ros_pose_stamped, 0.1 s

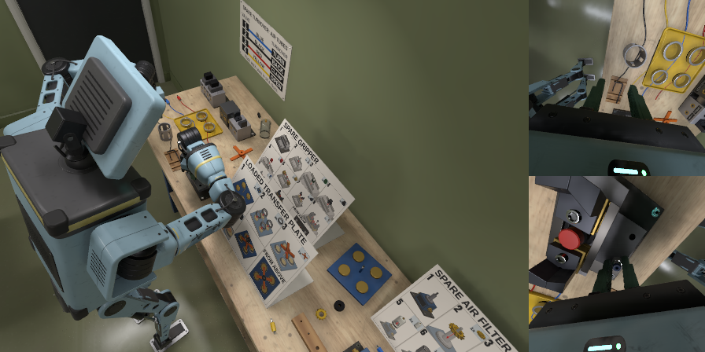R 401 66 44, 0 0 -100, -86 -51 0, 18. L 401 325 172, 1 0 -100, 98 -21 1, 41. Base. Camera -39 -719 1170, 45 42 -79, 73 -68 6
right_pose: {position: {x: 0.4013, y: 0.0662, z: 0.0437}, orientation: {x: -0.869, y: 0.495, z: 0.001, w: 0.001}}
right_gripper: {position: 0.0185}
left_pose: {position: {x: 0.4007, y: 0.3251, z: 0.1721}, orientation: {x: 0.778, y: 0.628, z: 0.001, w: 0.004}}
left_gripper: {position: 0.0415}
base: {forward: 0.0000, left: 0.0000, turn_left: 0.000}

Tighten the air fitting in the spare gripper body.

right_pose: {position: {x: 0.4011, y: 0.0662, z: 0.0436}, orientation: {x: -0.869, y: 0.494, z: -0.002, w: 0.002}}
right_gripper: {position: 0.0262}
left_pose: {position: {x: 0.4008, y: 0.3252, z: 0.1719}, orientation: {x: 0.779, y: 0.628, z: 0.000, w: 0.005}}
base: {forward: 0.0000, left: -0.0001, turn_left: 0.000}
